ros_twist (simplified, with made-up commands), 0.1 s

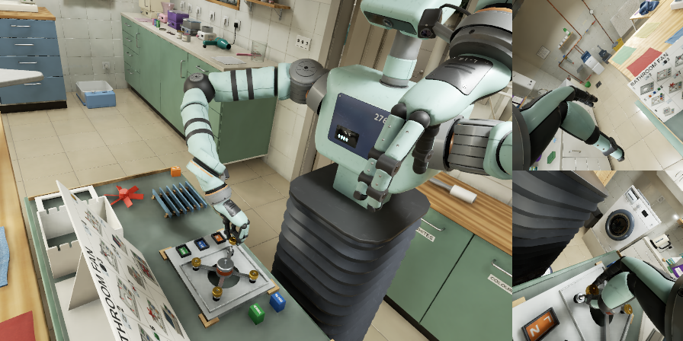R 360 -101 928, 0 0 -100, -27 96 0, 8, tips 12 24 104, 13 52 105, 5 38 53. L 511 267 1368, 0 0 -100, -100 0 0, 81, tips 13 10 103, 18 -89 104, 3 -90 105. Base. Camera 797 367 1512, -62 -60 -51, -75 65 14

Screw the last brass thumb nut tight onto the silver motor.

right_twist: {linear: {x: 0.010, y: -0.009, z: -0.018}, angular: {x: 0.01, y: -0.03, z: 0.20}}
right_gripper: {position: 0.000}
right_thumb: {thumb_x: 0.000, thumb_y: 0.000, thumb_z: 0.000}
right_index: {index_x: 0.000, index_y: 0.000, index_z: 0.000}
right_middle: {middle_x: 0.000, middle_y: 0.000, middle_z: 0.000}
left_twist: {linear: {x: 0.000, y: 0.000, z: 0.000}, angular: {x: 0.00, y: 0.00, z: 0.00}}
left_gripper: {position: 0.081}
left_thumb: {thumb_x: 0.000, thumb_y: 0.000, thumb_z: 0.000}
left_index: {index_x: 0.000, index_y: 0.000, index_z: 0.000}
left_middle: {middle_x: 0.000, middle_y: 0.000, middle_z: 0.000}
cmd_vel: {linear: {x: 0.000, y: 0.000}, angular: {z: 0.00}}
